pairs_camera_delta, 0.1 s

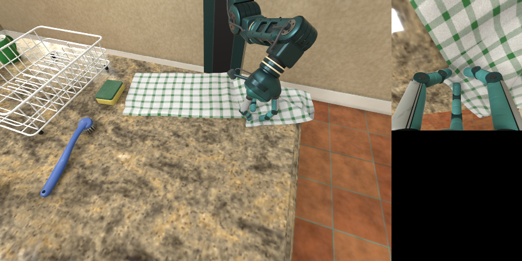R 185 -51 642, 3 61 79, 87 -41 28, 29, tips 0 -20 153, 21 12 152, -20 11 152. Camera 498, -4 -61 -79

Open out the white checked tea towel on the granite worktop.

position x=+0 y=+1 z=+1 rotation rx=-0.1 ry=+0.0 rz=-0.1 grip=-8 thumb thumb_x=+0 thumb_y=+5 thumb_z=+0 index index_x=-3 index_y=-2 index_z=+1 middle middle_x=+4 middle_y=-2 middle_z=+0
